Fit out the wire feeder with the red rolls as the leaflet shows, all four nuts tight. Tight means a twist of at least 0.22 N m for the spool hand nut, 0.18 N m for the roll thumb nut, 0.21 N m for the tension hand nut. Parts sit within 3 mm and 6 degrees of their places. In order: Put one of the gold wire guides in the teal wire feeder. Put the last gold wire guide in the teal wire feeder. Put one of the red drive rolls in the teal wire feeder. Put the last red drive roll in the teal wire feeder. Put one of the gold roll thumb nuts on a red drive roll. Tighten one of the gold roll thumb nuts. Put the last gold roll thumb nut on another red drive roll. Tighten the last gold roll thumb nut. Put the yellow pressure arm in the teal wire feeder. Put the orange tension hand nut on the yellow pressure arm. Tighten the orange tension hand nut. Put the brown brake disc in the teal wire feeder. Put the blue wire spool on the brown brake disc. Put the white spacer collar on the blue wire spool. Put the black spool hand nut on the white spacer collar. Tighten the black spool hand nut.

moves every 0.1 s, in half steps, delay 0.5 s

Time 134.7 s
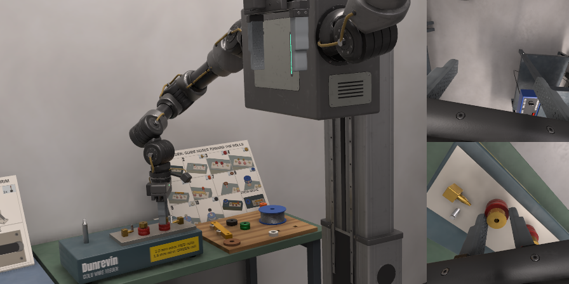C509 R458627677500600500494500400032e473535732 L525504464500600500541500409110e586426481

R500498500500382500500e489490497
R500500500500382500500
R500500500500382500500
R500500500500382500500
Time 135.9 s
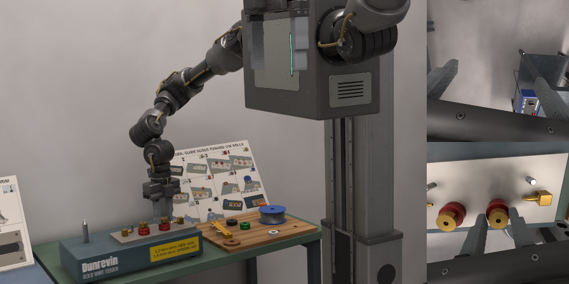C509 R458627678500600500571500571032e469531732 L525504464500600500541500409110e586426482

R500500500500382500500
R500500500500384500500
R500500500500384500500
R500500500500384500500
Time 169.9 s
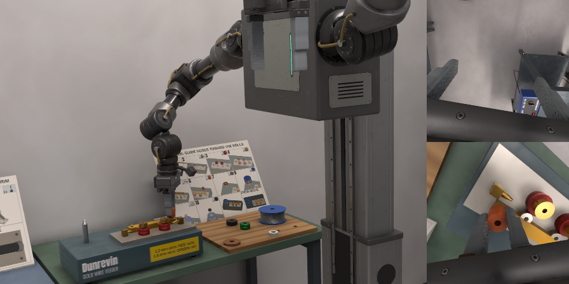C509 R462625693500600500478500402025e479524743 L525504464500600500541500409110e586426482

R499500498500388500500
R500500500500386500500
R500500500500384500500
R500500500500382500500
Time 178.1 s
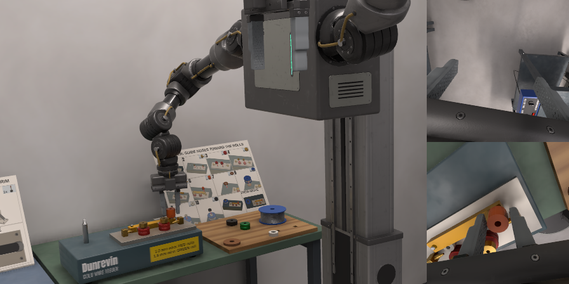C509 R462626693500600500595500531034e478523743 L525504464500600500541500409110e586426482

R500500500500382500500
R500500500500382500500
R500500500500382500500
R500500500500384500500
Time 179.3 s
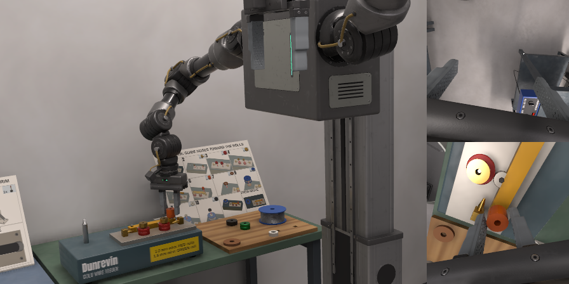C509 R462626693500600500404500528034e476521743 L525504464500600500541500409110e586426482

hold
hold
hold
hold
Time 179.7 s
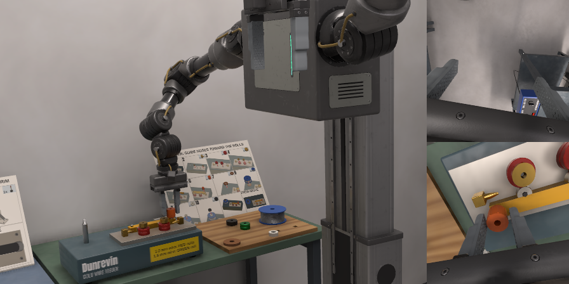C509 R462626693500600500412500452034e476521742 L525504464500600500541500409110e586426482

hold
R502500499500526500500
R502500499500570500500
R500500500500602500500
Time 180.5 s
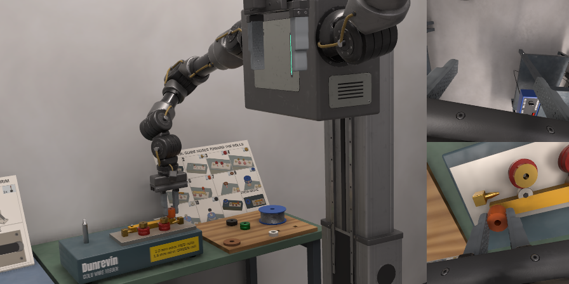C509 R462626693500600500409500459025e476521743 L525504464500600500541500409110e586426482

R500500500500618500500
R498500501500618500500
R498500501500618500500
R498500501500618500500
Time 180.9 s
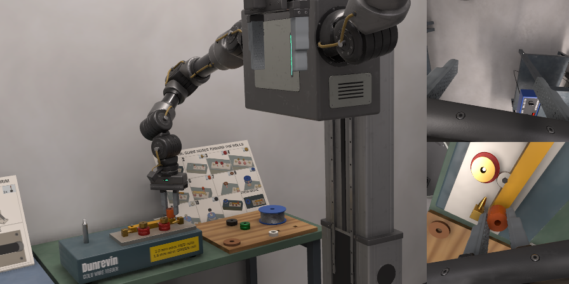C509 R462626693500600500408500539025e477521743 L525504464500600500541500409110e586426482

R498500501500618500500
R498500501500618500500
R499500503500618500500
R499500503500616500500
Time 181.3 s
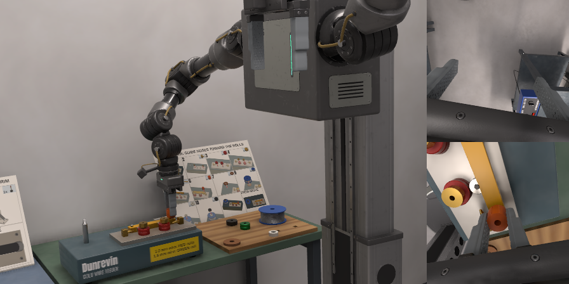C509 R463626693500600500468500595025e477521743 L525504464500600500541500409110e586426482

R499500503500618500500
R499500503500618500500
R499500503500618500500
R499500503500616500500
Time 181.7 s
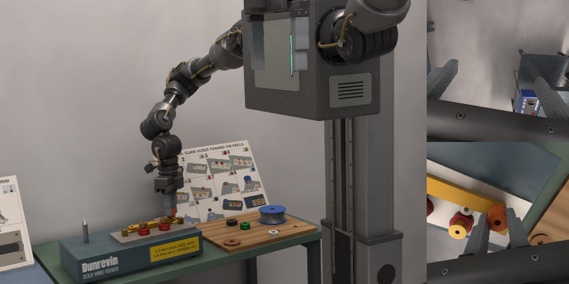C509 R463626693500600500559500581025e478522743 L525504464500600500541500409110e586426482

R500500504500618500500
R500500504500618500500e500498500
R500500504500618500500
R502500503500618500500
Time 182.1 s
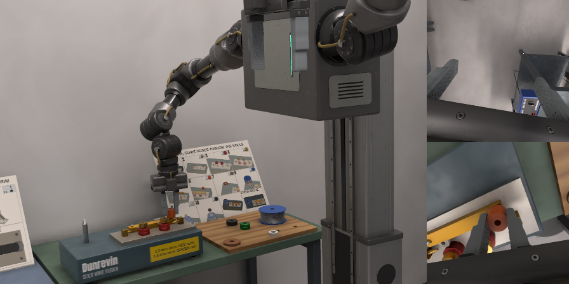C509 R462626693500600500598500520025e478523743 L525504464500600500541500409110e586426482

R502500503500618500500
R502500503500616500500
R502500503500616500500
R501500502500592500500
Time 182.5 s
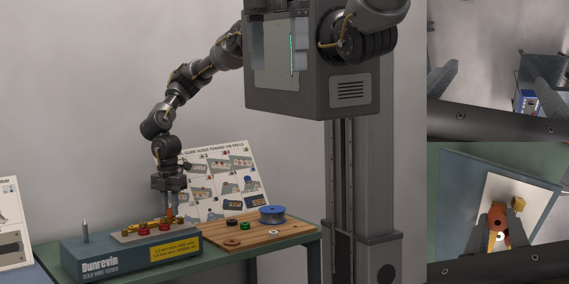C509 R462626693500600500580500440025e479524743 L525504464500600500541500409110e586426482

R501500502500548500500
hold
hold
hold
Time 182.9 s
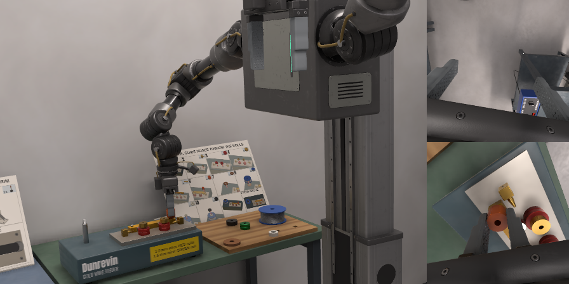C509 R462626693500600500508500400025e479524743 L525504464500600500541500409110e586426482

R503500501500500500510
R503500501500500500509
hold
hold
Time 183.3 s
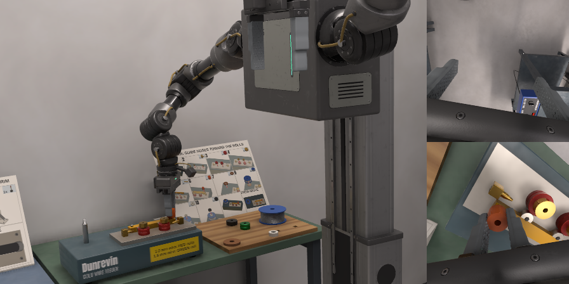C509 R462626693500600500476500403025e480525743 L525504464500600500541500409110e586426482

R500500500500474500500
R500500500500428500500
R498500501500396500500
R500498500500384500500
R500498500500382500500
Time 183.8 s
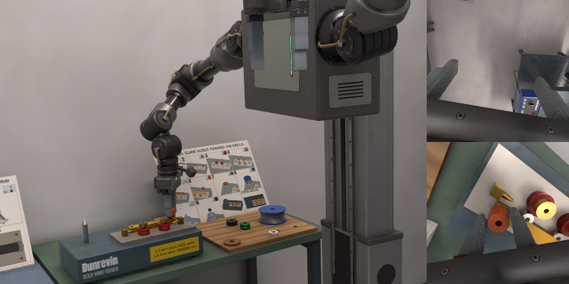C509 R462626693500600500476500403034e480525743 L525504464500600500541500409110e586426482

R500500500500380500500
R500500500500382500500e492492498
R500500500500380500500
R500500500500380500500
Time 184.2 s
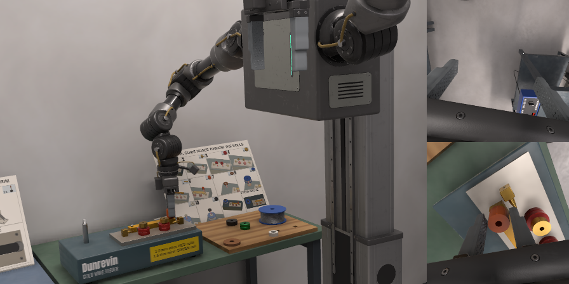C509 R462626693500600500529500404034e480524744 L525504464500600500541500409110e586426482

R500500500500380500500
R500500500500382500500
R500500500500382500500
R500500500500382500500
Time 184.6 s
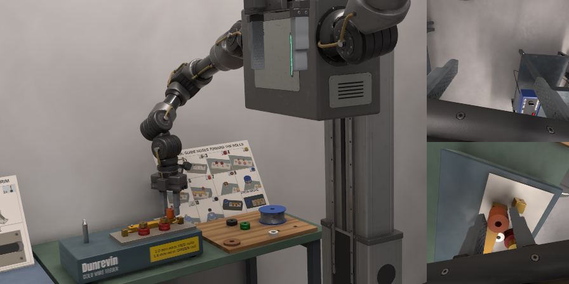C509 R462626693500600500591500460034e479523743 L525504464500600500541500409110e586426482

R500500500500380500500
R500500500500382500500
R500500500500380500500
R500500500500380500500
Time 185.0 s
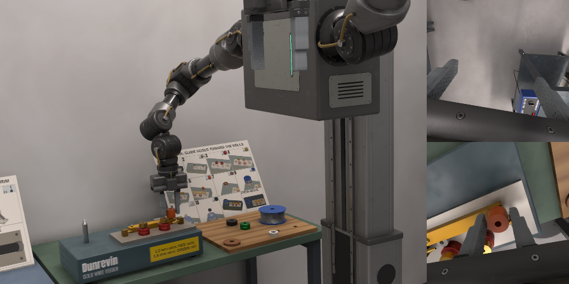C509 R462626693500600500590500543034e478523743 L525504464500600500541500409110e586426482

R500498500498384501500
R500498500498382501500
R500500500500382500500
R502500499500382500500
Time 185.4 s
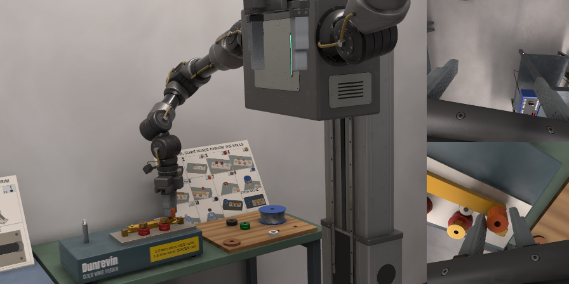C509 R462626693500600500526500596034e477522743 L525504464500600500541500409110e586426482

R500500500500382500500
R500500500500406500466
R500500500500452500500
hold
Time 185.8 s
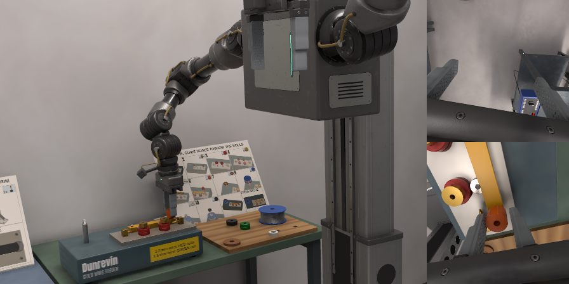C509 R462626693500600500445500583034e477522743 L525504464500600500541500409110e586426482

hold
hold
hold
R500500500500524500500e496494500
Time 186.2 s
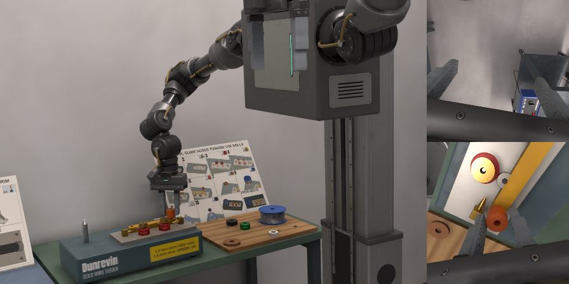C509 R462626693500600500403500525034e477522743 L525504464500600500541500409110e586426482

R500500500500566500500
R500500500500598500500
R500500500500608500500
R500500500500608500500
R498500501500608500500
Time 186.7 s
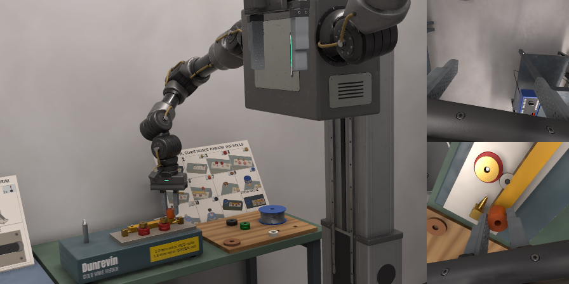C509 R462626693500600500403500523025e477522743 L525504464500600500541500409110e586426482

R498500501500610500500
R498500501500610500500
R499500503500610500500
R499500503500608500500
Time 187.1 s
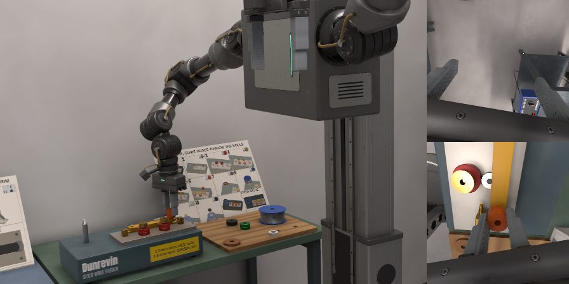C509 R462626693500600500433500574025e477521743 L525504464500600500541500409110e586426482

R499500503500610500500
R499500503500610500500
R499500503500610500500
R499500503500610500500
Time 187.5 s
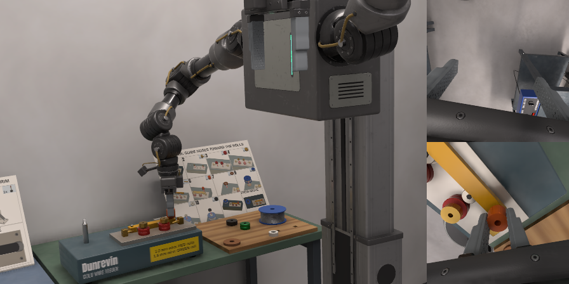C509 R462626693500600500506500600025e477522743 L525504464500600500541500409110e586426482

R499500503500610500500
R499500503500610500500e497496499
R499500503500602500500
R499500503500590500500
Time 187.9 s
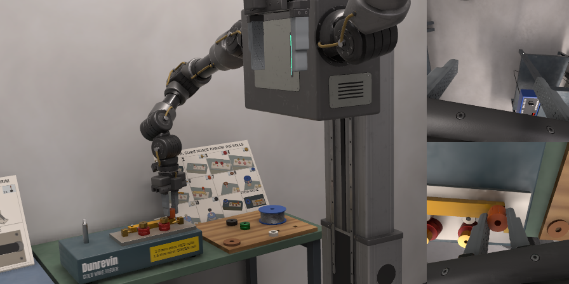C509 R462626693500600500581500558025e478523743 L525504464500600500541500409110e586426482

R499500503500572500500
R501500502500552500500
R501500502500540500500
R501500502500534500500
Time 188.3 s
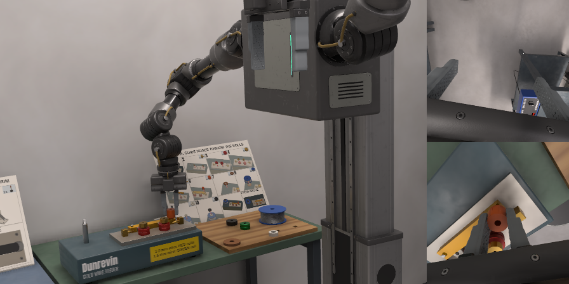C509 R462626693500600500600500492025e478523743 L525504464500600500541500409110e586426482

R501500502500534500500
R501500502500536500500
R501500502500532500500
R501500502500522500500
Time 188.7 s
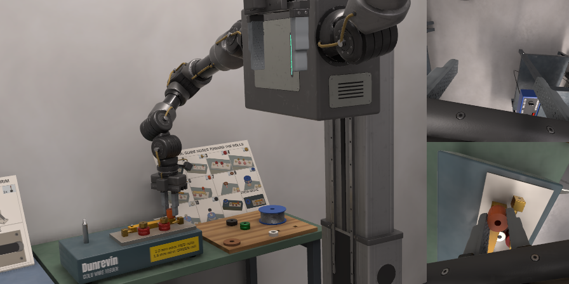C509 R462626693500600500582500443025e479523743 L525504464500600500541500409110e586426482

R500500500500494500500
hold
hold
hold
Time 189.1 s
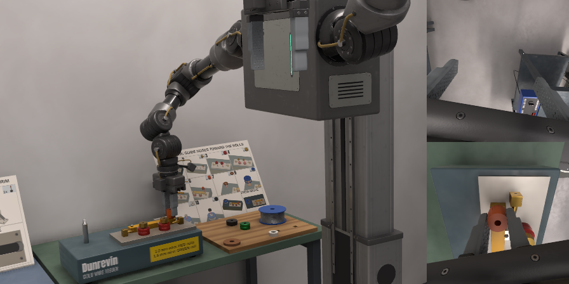C509 R462626693500600500566500425025e479524743 L525504464500600500541500409110e586426482

hold
R501500502500498500512
R501496502
R501482502
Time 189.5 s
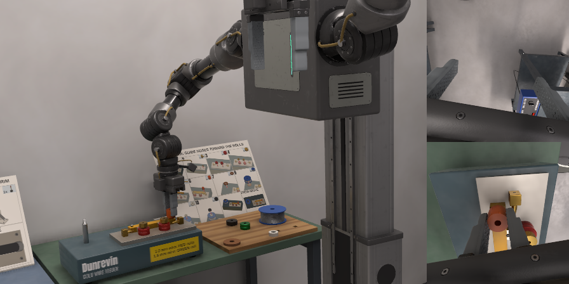C509 R462626693500600500563500422025e479524743 L525504464500600500541500409110e586426482

R504464500500496500500
R521456500500488500500
R541460500500476500507
R568488503500460500500
R588520506499448498516
